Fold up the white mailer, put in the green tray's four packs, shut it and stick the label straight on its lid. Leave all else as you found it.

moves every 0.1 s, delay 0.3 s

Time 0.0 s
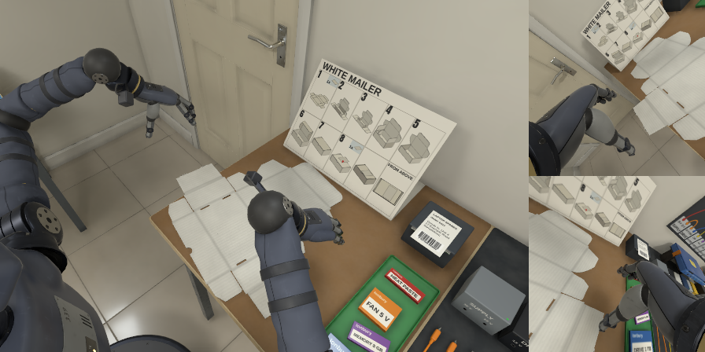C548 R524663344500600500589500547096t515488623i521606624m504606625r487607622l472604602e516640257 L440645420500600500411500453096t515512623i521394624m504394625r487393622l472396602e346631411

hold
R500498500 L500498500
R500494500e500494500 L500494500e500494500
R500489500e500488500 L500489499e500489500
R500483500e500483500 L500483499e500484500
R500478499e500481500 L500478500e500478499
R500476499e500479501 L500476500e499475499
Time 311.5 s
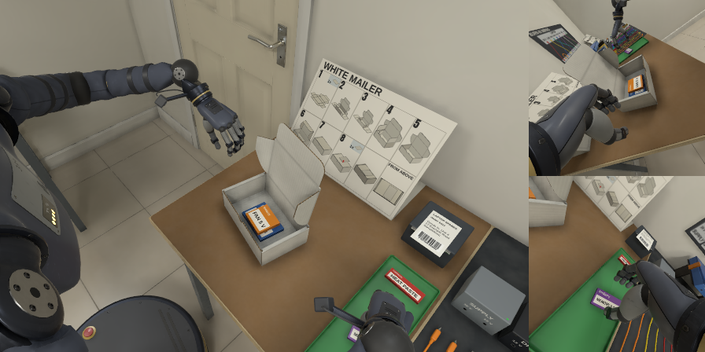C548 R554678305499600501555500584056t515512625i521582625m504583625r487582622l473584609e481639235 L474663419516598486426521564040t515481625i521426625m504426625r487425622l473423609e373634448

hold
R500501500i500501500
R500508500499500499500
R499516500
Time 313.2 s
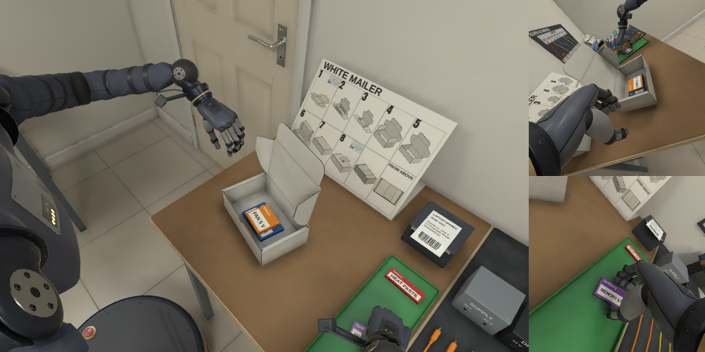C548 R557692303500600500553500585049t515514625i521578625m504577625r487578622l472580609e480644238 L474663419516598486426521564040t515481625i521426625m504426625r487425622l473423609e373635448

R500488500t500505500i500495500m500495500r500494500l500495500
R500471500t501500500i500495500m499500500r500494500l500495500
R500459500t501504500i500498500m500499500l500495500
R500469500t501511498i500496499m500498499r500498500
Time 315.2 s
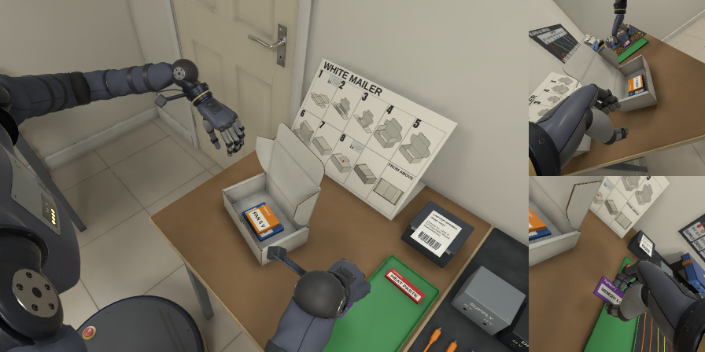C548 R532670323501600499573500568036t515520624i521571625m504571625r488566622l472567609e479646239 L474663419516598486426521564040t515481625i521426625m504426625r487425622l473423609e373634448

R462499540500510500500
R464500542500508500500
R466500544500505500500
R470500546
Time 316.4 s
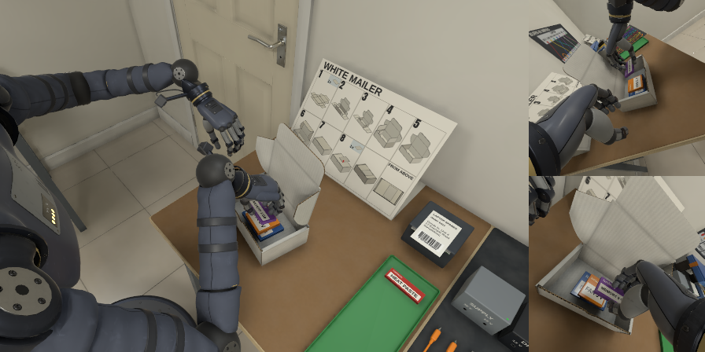C548 R499671376500600499587500550026t514527623i520562624m504574627r488563621l472567609e478661293 L474663420516598486426521564040t515481625i521426625m504426625r487425622l473423609e373634448

R500526498
R500516499
R500509499500501500500t502510498i500497500m500498501r500499500l500497500
Rm499501502l500496500
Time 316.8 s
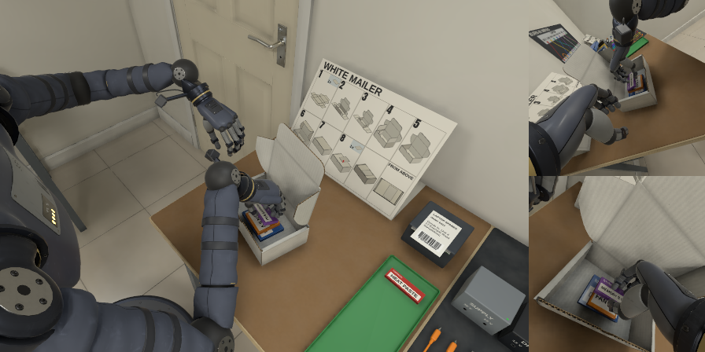C548 R500684379500600499586500550021t514528623i521559623m504569626r488562621l472564609e475663291 L474663419516598486426521564040t515481625i521426625m504426625r487425622l473423609e373634448

R500509499t502509497m499500501
Rt502510497i500495499m500497500r500499500l501497500
R500503499
R500493500
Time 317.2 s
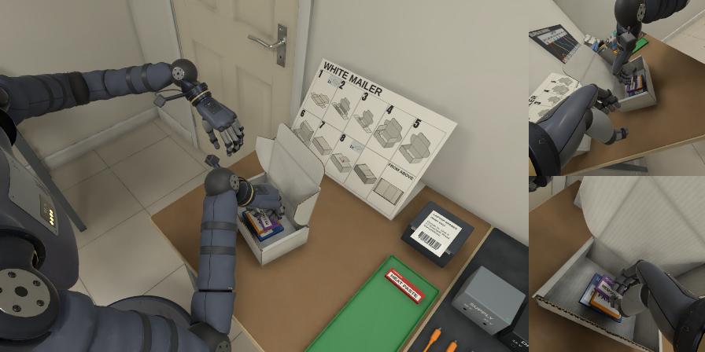C548 R500685380502600501587498549008t514535622i521557623m504560624r488561621l472561609e475663290 L473663419516598486426521564040t515481625i521426625m504426625r487425622l473423609e373634448

R500478499t501504499i500500501m500501500
R497462494t500495502i500505501m500504501r500503500l499504500
R493462482t500484504i500513502m500511502r500509500l500508500
R492476465t500480504i500516502m500513502r500511500l499513500
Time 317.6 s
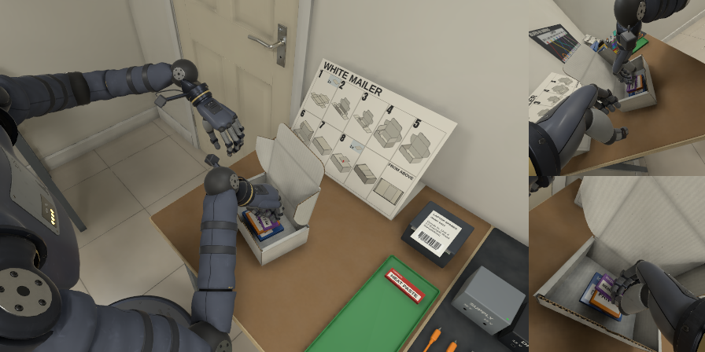C548 R500683380501600499587500549000t515543620i521554623m504557624r488561621l473559609e476663292 L474664419516598486426521564040t515481625i521426625m504426625r487425622l473423609e373635448

R499489453t500486502i500510501m500508500r500507500l501509500e505501461
R510496449t500491501i500507501m500507500r500506500l500509500e506498452
R519499450t500495500i500505500l500506500
R525500452t500496500m500504500r500503500
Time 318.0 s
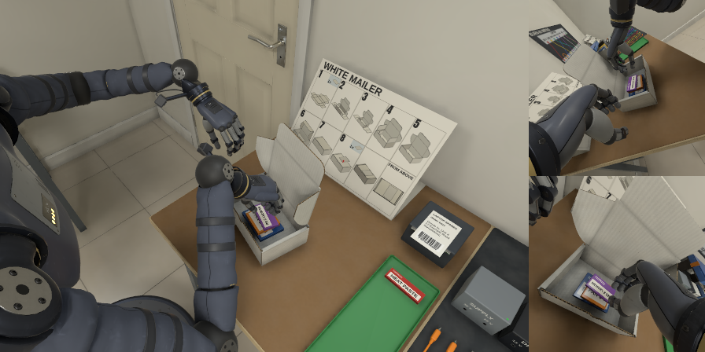C548 R498670372501600500587499550022t515530624i521566625m504567625r488568621l472567609e477662289 L474663420516598486426521564040t515481625i521426625m504426625r487425622l473423609e373634448

R527499454499498501500t500497500r500502500l500502500
R528499455500497501500i500501500l500501500
R532500459500496500500i500501500m500501500l500501500
R538501466500496500500
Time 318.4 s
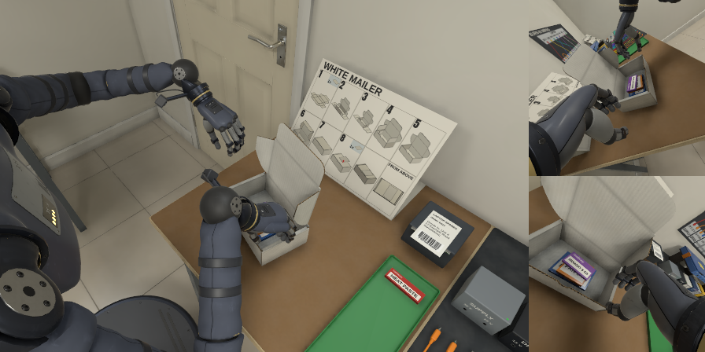C548 R506669348501600500587500550039t515520624i521574625m504574625r488574621l472576609e479658263 L474663419516598486426521564040t515481625i521426625m504426625r487425622l473423609e373635448

R544503477500496500500
R549506489500497500500
R552507498500497499500
R553507502500497499500
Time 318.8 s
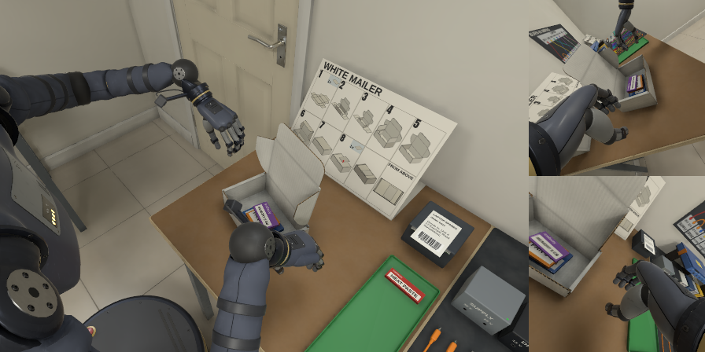C548 R520669332500600500584500555041t515519624i521575625m504575625r488575621l472577609e479651247 L474663419516598486426521564040t515481625i521426625m504426625r487425622l473423609e373635448

R552507503500497500500
R551507503500497500500
R551507504500497499500
R551507505500497499500
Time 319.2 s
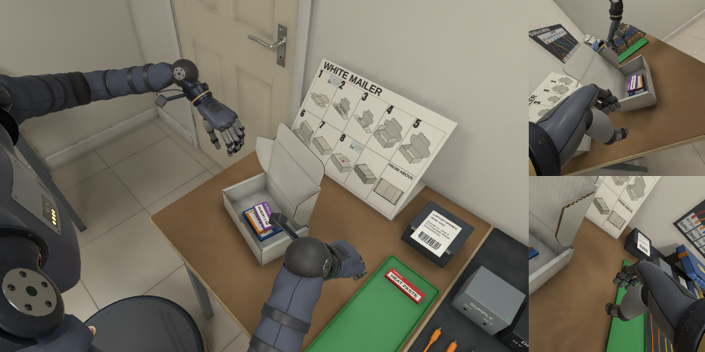C548 R542672331500600499581500559041t515519624i521575625m504575625r488575621l472577609e485648251 L474663419516598486426521564040t515481625i521426625m504426625r487425622l473423609e373635448

R552506505500497499500
R552506504500497499500
R547505504500497499500
R538504504500498499500
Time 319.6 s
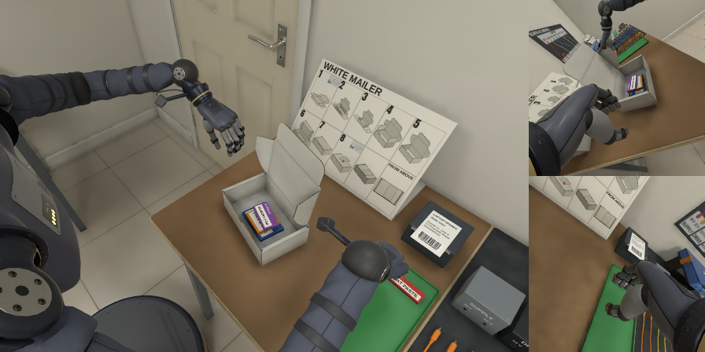C548 R562675332500600499578501562041t515519624i521575625m504575625r488575621l472577609e491645259 L474663419516598486426521564040t515481625i521426625m504426625r487425622l473423609e373635448

R524502503
R510501502
R502500501
hold
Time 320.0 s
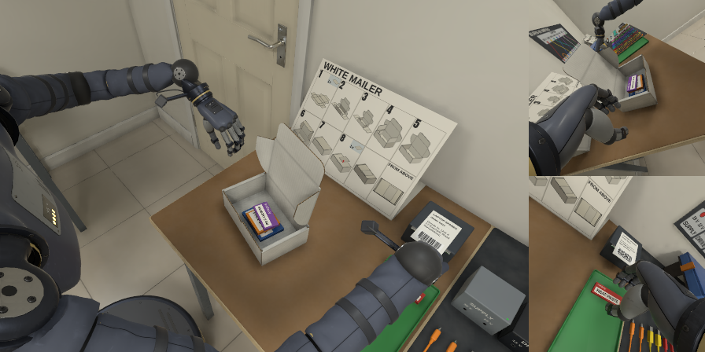C548 R583677333499600500576501565041t515519624i521575625m504575625r488575621l472577609e499637275 L474663419516598486426521564040t515481625i521426625m504426625r487425622l473423609e373634448

hold
R500509501500499500500
R500518501
R500526501
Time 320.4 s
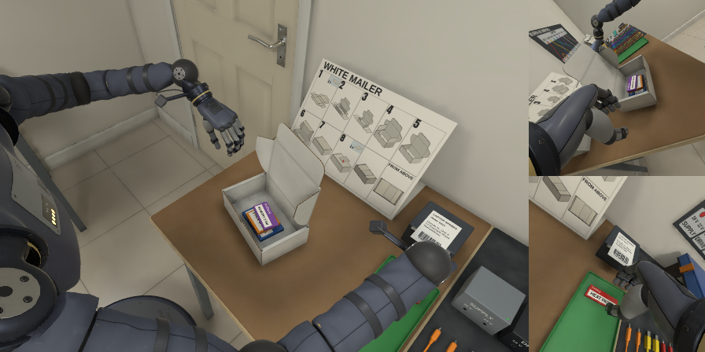C548 R584677333500600500576500565041t515519624i521575625m504575625r488575621l472577609e500637275 L474663419516598486426521564040t515481625i521426625m504426625r487425622l473423609e373635448

R501529502
R501526502
R500519501
R499510500
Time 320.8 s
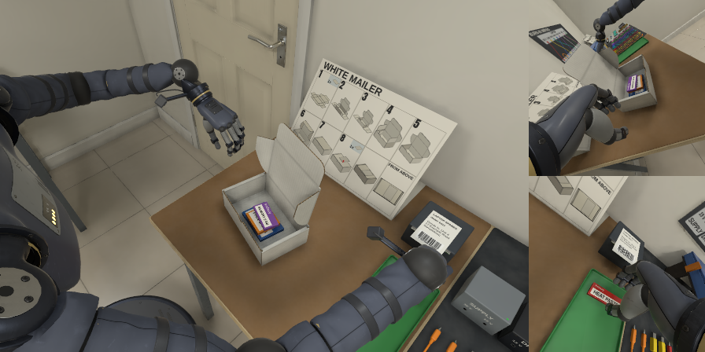C548 R584684334500600500575500566041t515519624i521575625m504575625r488575621l472577609e499638277 L474663419516598486426521564040t515481625i521426625m504426625r487425622l473423609e373635448

hold
R500503499t500505500i500495500m500495500r500496500l500496500
hold
Rt500505500m500495500r500496500l500496500
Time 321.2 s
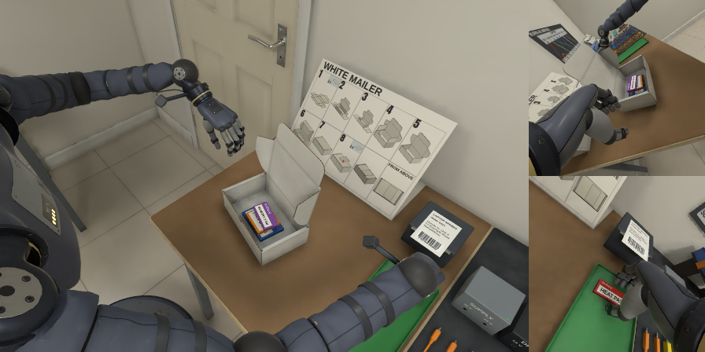C548 R584692334500600500575500566041t515519624i521575625m504575625r488575621l472577609e498640279 L474663419516598486426521564040t515481625i521426625m504426625r487425622l473423609e373634448

Rt500505500i500495500m500495500r500496500l500495500
R500500500t500505500i500495500m500495500r500496500l500495500
R500495500t500505500i500495500m500495500r500496500l501495500
R501481499t500506500i500495500m500495500r500496500l501494500
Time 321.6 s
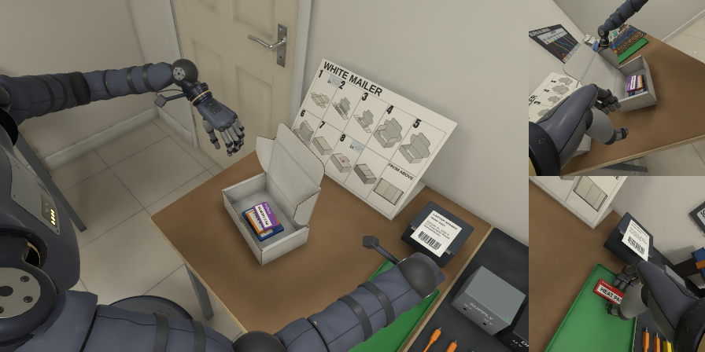C548 R584692334500600500575500566034t515521625i521570625m504570625r488571621l472573609e498640279 L473663419516598486426521564040t515481625i521426625m504426625r487425622l473423609e373635448

R501462499t500504499i500498499m500499499r500493500l500494500
R500461500t501511498i500496499m500499499
R499479500t501517495i500493498m500497498
Rt501518495i500491498m500495499r500499500
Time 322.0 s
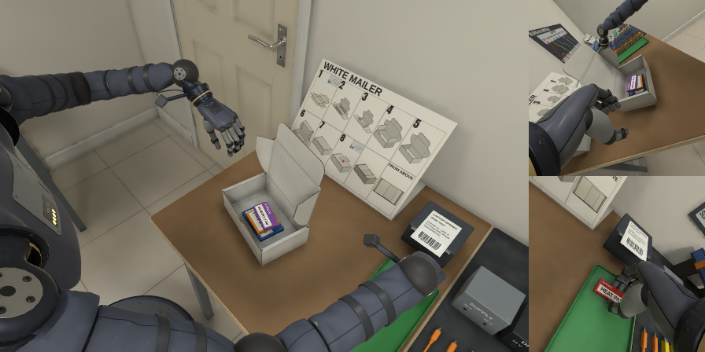C548 R585689334500600500575500566027t515524625i521566626m504566626r488567621l473567609e498639278 L474663419515598486426521564040t515481625i521426625m504426625r487425622l473423609e373635448

Rt501518495i500489497m500493498r500499500l500499500
Rt500516496i500488497
R500499500
R498498500
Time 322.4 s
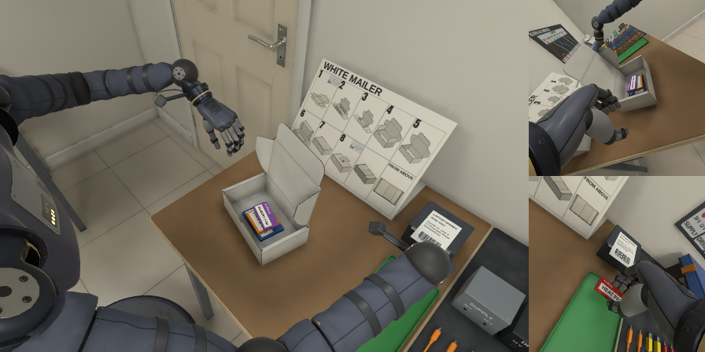C548 R584679334500600500575500566025t516527624i521567626m504567626r488562622l472563609e500637276 L474663419516598486426521564040t515481625i521426625m504426625r487425622l473423609e373635448

R488497501500501500500
R475495501500502500500
R461492500500503500500
R451488500500503500500e485514466
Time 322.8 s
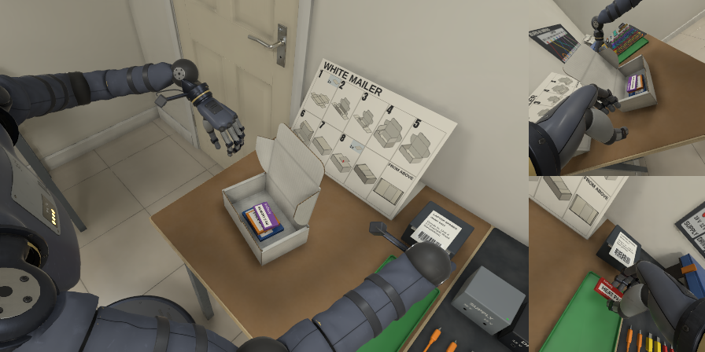C548 R584678334500600500575500566025t515526624i521566626m504566626r488562622l472562609e499638275 L474663419516598486426521564040t515481625i521426625m504426625r487425622l473423609e373635448

R447487500500504500500
R446488500500504501500
R447488500500504501500
R447489501500504501500
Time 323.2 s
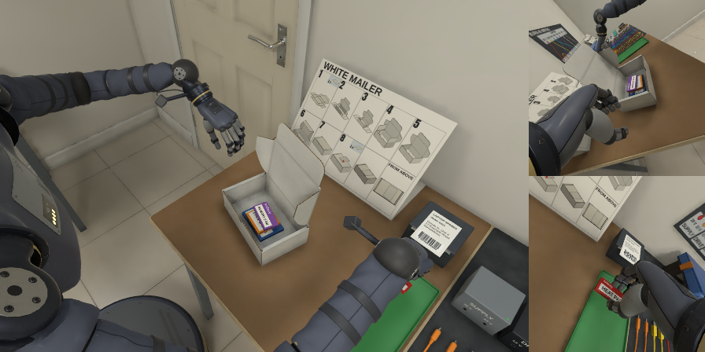C548 R569675334501600500578499563025t515526624i521566626m504566625r488562622l472562609e494643265 L474663419516598486426521564040t515481625i521426625m504426625r487425622l473423609e373635448

R447489502500504501500
R447491504500504501500
R448493510499504501500
R449497516499503501500
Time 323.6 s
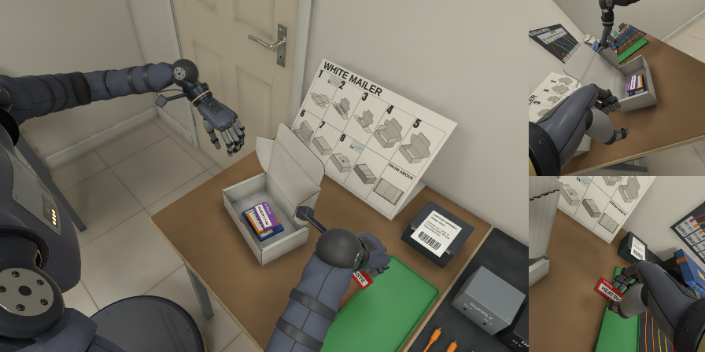C548 R544670335501600500582499557025t515526624i521566626m504566625r488562622l472562609e486648253 L474663419516598486426521564040t515481625i521426625m504426625r487425622l473423609e373635448

R450499522500503501500
R451501526500503501500
R455501531499503501500
R459501536
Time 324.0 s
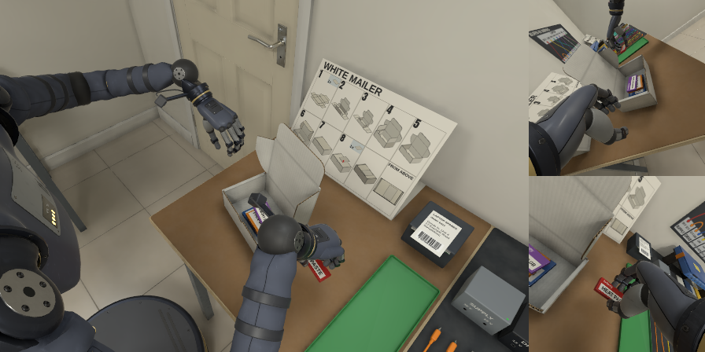C548 R522667340501600500585499553025t515526624i521566626m504566625r488562622l472562609e483653257 L474663419516598486426521564040t515481625i521426625m504426625r487425622l473423609e373635448

R466501542500501500500
R474502546
R485503547
R496506546
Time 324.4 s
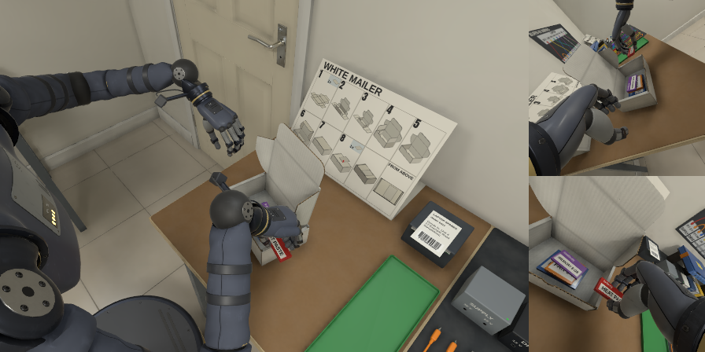C548 R504668354500600500587500550025t515526624i521566626m504566625r488562622l472562609e480660274 L474663419516598486426521564040t515481625i521426625m504426625r487425622l473423609e373635448

R505511541
R509517533
R507526519e497501505
R503532506
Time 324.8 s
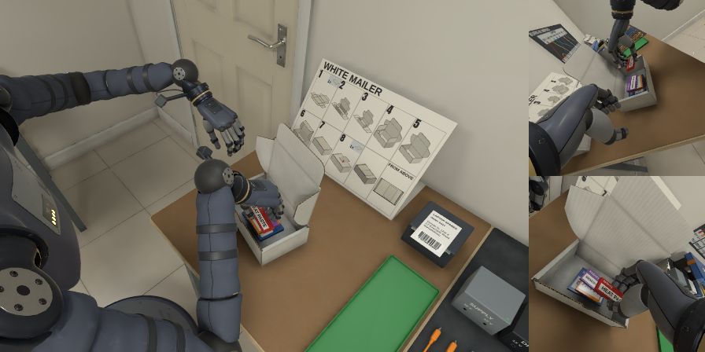C548 R499670374500600499587500549025t515526624i521566626m504566625r488562622l472562609e479660292 L474663420516598486426521564040t515481625i521426625m504426625r487425622l473423609e373635448

R501530498
R501521498
R500511499
hold
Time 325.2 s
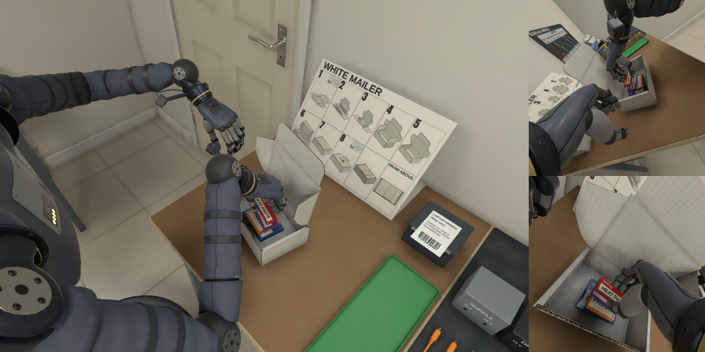C548 R501681381500600499587500550025t515526624i521566626m504566625r488562622l472562609e477662292 L474663420516598486426521564040t515481625i521426625m504426625r487425622l473423609e373635448

hold
hold
Rt500514497i499492498m500496499r500501501 L503500502497497502500t500501500m500499500l500499500
Rt500505499i500497499m500499499r500500501 L504500504494493503500t500502500i500498500m500498500r500499500l500498500
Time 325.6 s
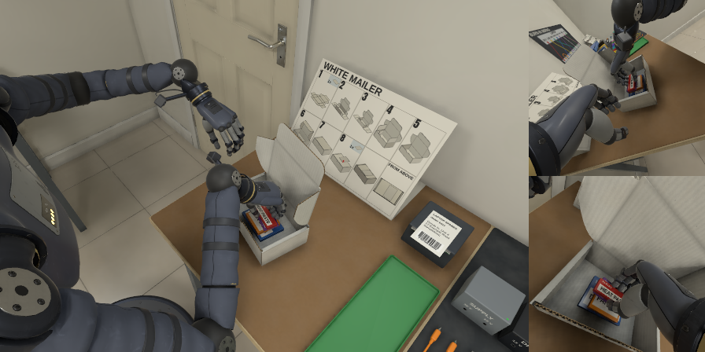C548 R501683381502600500587499550025t516526625i522565626m504565625r488561620l472562609e477662292 L473663419516598486426521564040t515481625i521426625m504426625r487425622l473423609e373635448

Rt500499500i500501500m500501500r500501500l500501500 L506499507491490505500
R500505498t500498500i500502500m500502500r500503500l500503500 L508499508489487507500t500502500i500498500m500498500r500498500l500498500
R500499498t500497500i500504500m500504500r500504501l500504500 L509499509488486507500
R500491499500500501500t500501500i500501500m500501500r500502501l500501500 L508500509488486507500t500502500i500498500m500498500r500498500l500498500
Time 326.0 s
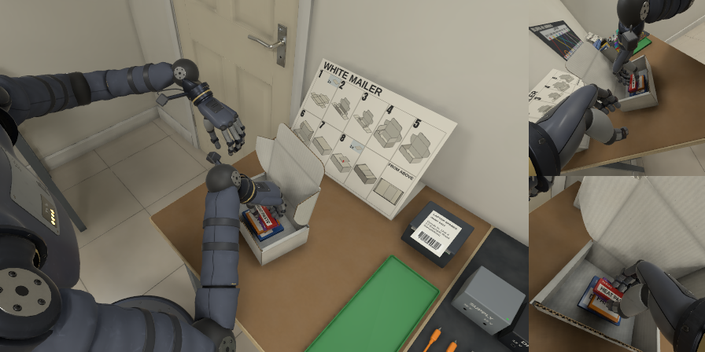C548 R501683381502600500587498550026t516524625i521566626m504565625r488561620l472562609e476662292 L474663420514597481421522558042t515482625i521425625m504425625r487424622l473422609e373635448

R501483500503499497500t500496500i500505500m500505500r500507501l500506500 L508500509488486507500
R502481501506499492500t500498500r500508501l500510500 L509499509489486507500
R503484500508499488500t499490500i500511500m500512500r500516501l501514500 L510499509489486506500r500499500
R503488500509499485500t499499500i500502500m500503500r500505501l501506500 L511500509488486506500
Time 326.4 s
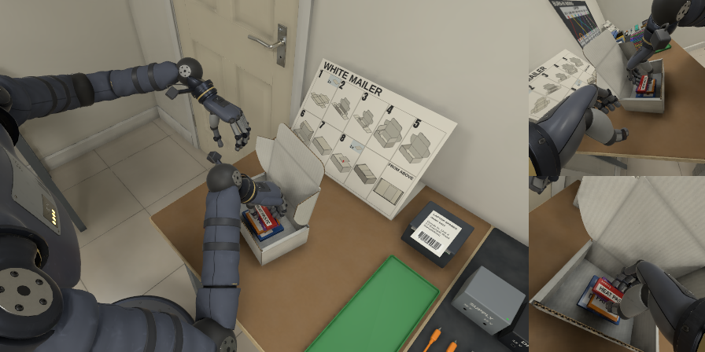C548 R501682380501600500587499550031t516522625i521569626m504568625r488564621l472565609e477662292 L477663423509595469411522540045t515483625i521423625m504423625r487423622l473420609e375635447

R503491501510499484500t500492500i500508500m500508500r500510500l500510499 L512502509488486507500
R504491502510498484500t500499500i500501500m500501500r500502500l500504500 L514502510488486507500
R504491502510498484500t500490500i500510500m500510500r500510500l500511500e499501483 L515503510489487507500
R504491502510498484500t500498500i500502500m500502500r500502500l500501500e499501484 L516504510489487507500t500499500r500501500l500501500
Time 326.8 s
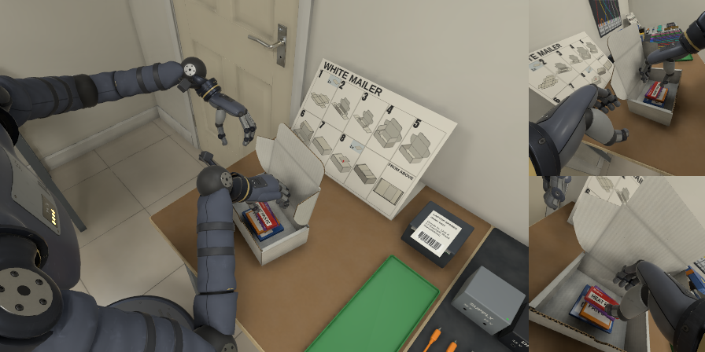C548 R503675381520597512584477550045t515517625i521576626m504576625r488576622l473577610e476663286 L482663427508588452402516514047t515484625i521422625m504422625r487421622l473419609e378636446

R504491502511498484500t500491499i500509499m500509500r500509500l501504499e497502485 L517504509488486507500i500501500m500501500
R504492502511499484500t500496499i500504499m500504500r500504500l500503499e496503486 L518504509488486507500i500500501m500499500r500502500l500502500
R504492502511499484500t500488500i500512500m500512500r500512500l500509498 L518504510489486507500t500495499i500502500m500501500
R505493502510499484500t500496500i500503500m500503500r500503500l500503499 L517505510489486507500t500498500i500502500m500502500r500502500
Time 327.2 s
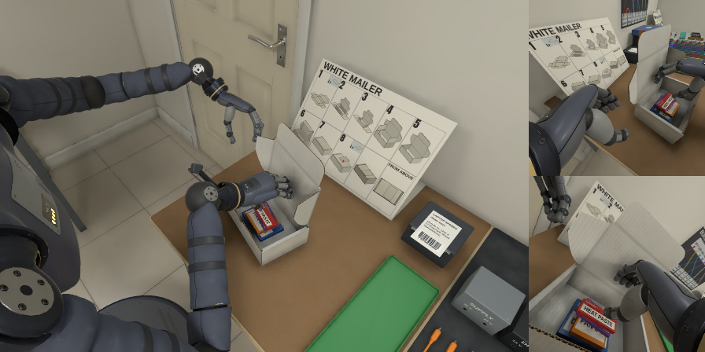C548 R506670383542587526573451547058t515510625i521583626m504583625r488583622l473585610e476663280 L489664431509579439400506492047t515484625i521422625m504422625r487422622l473420609e383637445

R508499504510499484500t500490500i499509500m500509500r500509500l500508497 L518505509489486506500t500495499i500503499m500502500l500501500
R509506506509499485500t500486498i499509500m500514500r500511499l499513494 L518505509489486506500t500501500i500502500m500502500l500501500
R506513504506499491500t500480494i500522494m500521496r500518496l499519489 L518505509488486507500t500497500i500502500m500501500l500501500e514496498
R502515502t500480491i500521490m500523491r500518493l500517488 L516504510488486507500t500501500m500502500r500501500l500501500e513495498
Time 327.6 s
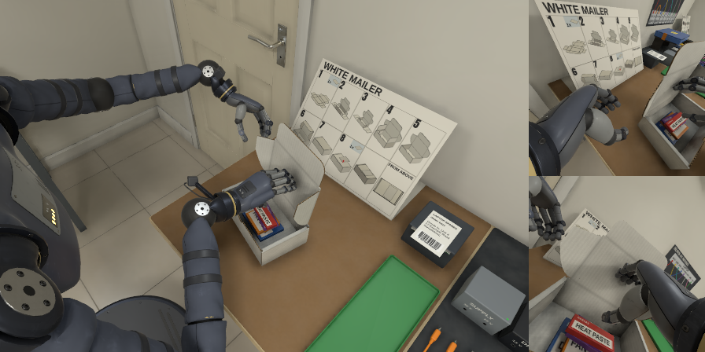C548 R508667384558572538560431540077t515501625i522593626m504592626r488593622l473592608e474664276 L496665434514570430403494475043t515481624i521424625m504423625r487423622l473421609e388637444

R501510501501500499500t500486492m501518490 L514502509491488506500t500497500m500501500
R500507500t499488494m500513492r500511494 L510502506493491504500t500502500
Rt500487493m500503498 L506502503
Rt501485491m500499501r500504498l499504497
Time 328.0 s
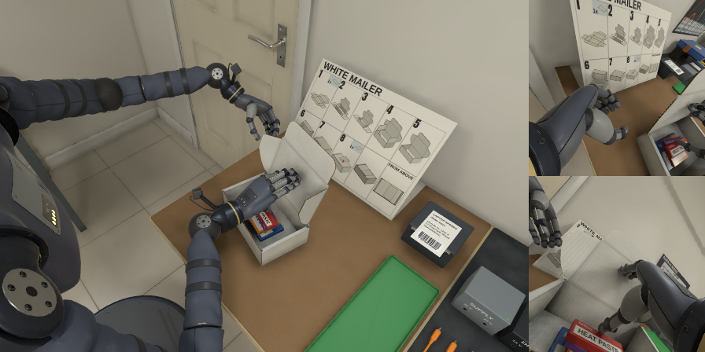C548 R511670386567559545549419533096t514484620i521615620m504616620r488613617l472611598e471666275 L504667438524558422413477456039t515479624i521426625m504425625r487424622l473422609e395635442

Rt501484491m500497502
Rt502483490m500497501l499503497
Rt501481489
Rt502480487 L501500499500500501500
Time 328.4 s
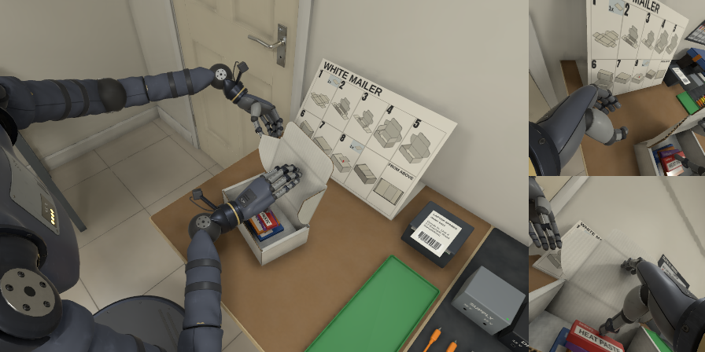C548 R511670386567559545549419533096t514483619i521619616m504622616r488621613l472615594e471666275 L506667439527555421416473453040t515481624i521426625m504425625r487425622l473423609e396635441

Rt501479486 L504501492
Rt499479485 L507500483499500501500
Rt501478483m500501500 L510500472499500502500
Rt505476481 L510498467499500503500
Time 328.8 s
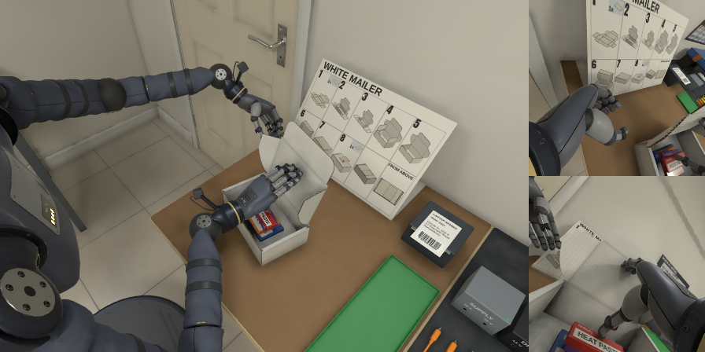C548 R511669386567559545549419533096t515479618i521620616m504620616r488621613l472617592e471666275 L506667439527555421416472453040t515481624i521426625m504425625r487425622l473423609e396635441

Rt501477481 L500495470
Rt500481482 L489492477
Rt497482484 L484493479
Rt496485485 L488493476r500501500l500501500
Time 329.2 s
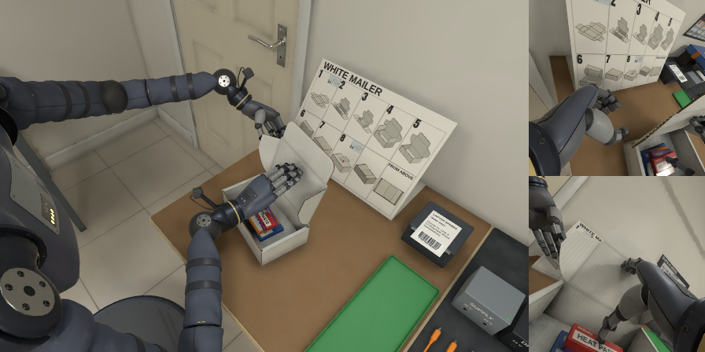C548 R511669386567559545549419533096t516472614i521620616m504620617r488621613l472617592e472666275 L510666427525555420417469453040t515481624i521426625m504425625r487425622l473423609e397637440

Rt497486487 L496495473t500496500i500502500m500501500
L503496471t500500501i500503500m500504500r500503500l500504500e502500500
Rt500488489 L511499471t501499500i500502500m500501500e510500497
Rt501488490 L517501474t502493499i500505499m500503500r500506500l500506500
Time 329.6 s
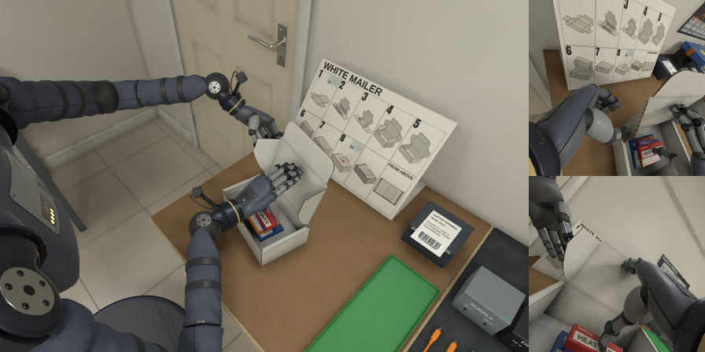C548 R511669387567559545549419533096t512468609i521620616m503621616r488621613l472617592e472666275 L504663417525555420418469452036t514477623i521426625m504425625r487425622l473423609e391638442

Rt502488490m500499500 L521502479t503485496i500509498m500504499r500506500l500505500
L521503485t503483496i500509498m500505499
Rt503489490 L514503492t502492498i500504499l500503500
Rt503489491 Lt501496500i500504500m500503500r500503500l500503500
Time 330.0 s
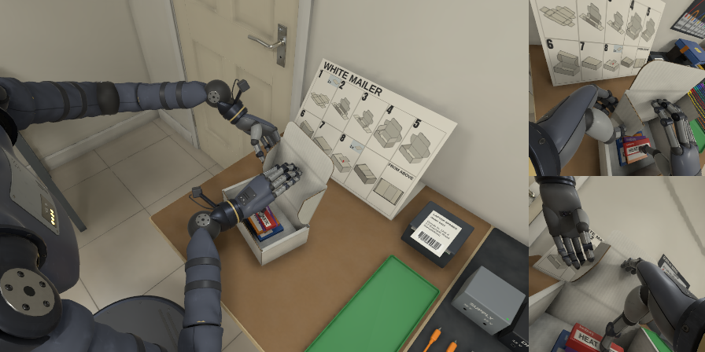C548 R511669387567560545550420533096t511466607i521620616m504621616r488621613l472617592e472666275 L508663406525555420417469453027t514472623i521431625m504428625r487430622l473428609e397638440

L502501501500499500500t501501501i500501501r500503500l500503500
Lt500502502i500500501r500503500l500503500
Rt503488491 Lt500500501i500501500m500501500r500503500l499503500
Lm500502500r500503500l499503500
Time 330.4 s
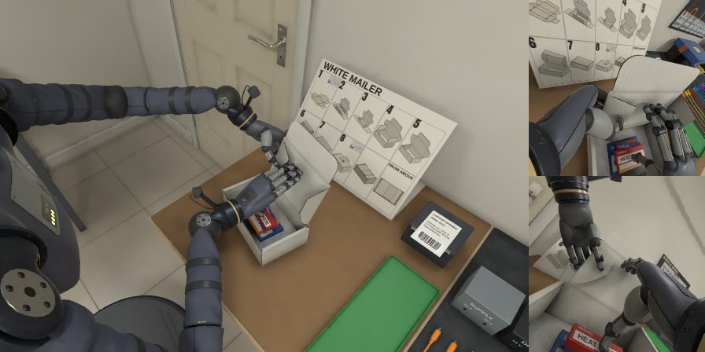C548 R511669386567560545550420534096t512466607i521620616m504620616r488621613l472617592e472666275 L513663403525555420417469453011t515462621i521438624m504433624r488435622l473433609e400638438

Li500502500l500503500
Lt501497499m500502500r500502500
Li500503500l500502500
Rt503489490 Lm500501500r500502500
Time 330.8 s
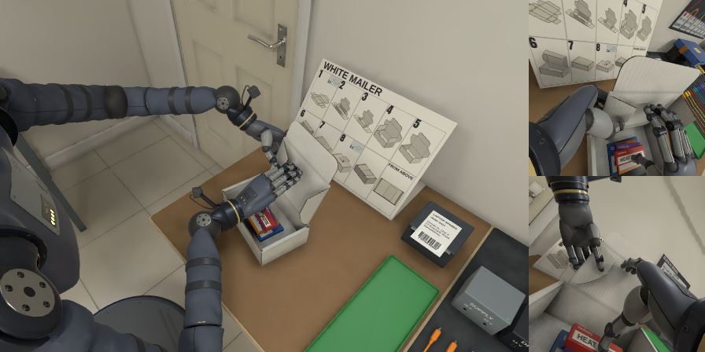C548 R511669386567560545550420534096t512465607i521620616m504620616r488621613l472617592e472666275 L513663403525555420418469453012t515464623i521438624m504435624r488438622l472436609e400638438

Rt504489490 Lm500501500
Lt500497499m500501500l500501500
Lt500495499i499503499m500501500
Lt501493498i499504499m500502500
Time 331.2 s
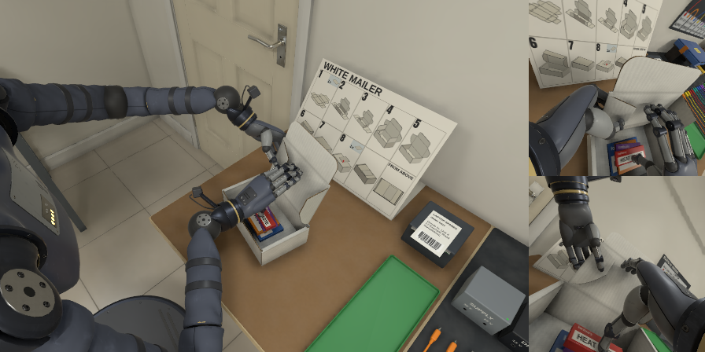C548 R511669386566560545550420534096t512465607i521620616m504620616r488621613l472617592e472666275 L513663403525555420418469453010t515463622i521439625m504437624r488440622l472438609e400638438

Lt501492498
Lt501494498
Lt500498499r500502500l500501500
Lt500497499m500501500l500502500
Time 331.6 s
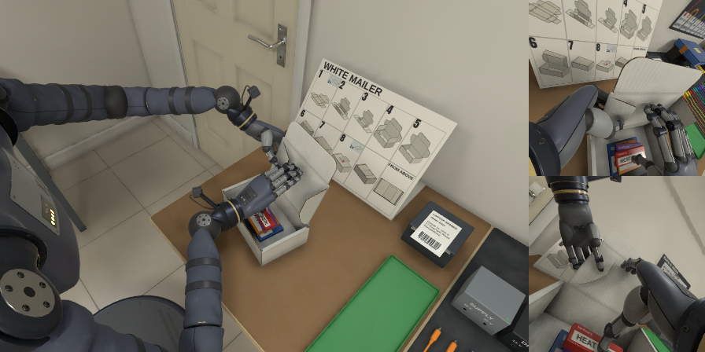C548 R511669386566560544550420534096t513464606i521620616m504620616r488621613l472617592e472666275 L513663403525555420418469453007t516461622i520441624m504439624r488440622l473439609e400638438

Lt500494499i500505499r500503499
Lt500492498m500502500r500503499
Rt503490492
Li500505499m500502500l500501500
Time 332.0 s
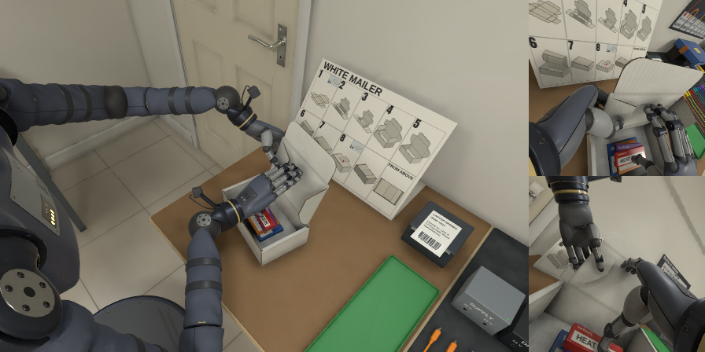C548 R511669386566560544550420534096t513464606i521620616m504620616r488621613l472617592e472666275 L513663403525555420418469453006t515462622i520441624m504439624r487441622l473440609e400638438

Lt500494498i500504499
Lt500496499i500503499m500501500
Lt500498499i500502499m500499500l500501500
Lr500502499
Lt499500500i500501500r500501500
